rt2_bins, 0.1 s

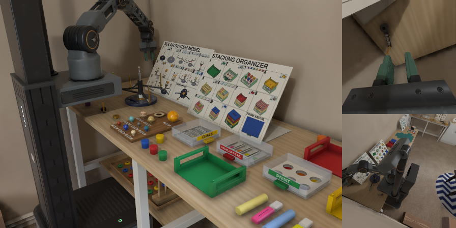R 565 286 915, 5 -2 -100, -94 33 -5, 26. Base. Camera -404 -1303 1285, 54 76 -37, 81 -58 -2

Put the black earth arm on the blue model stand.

0 132 126 121 128 128 128 185 128 128 128
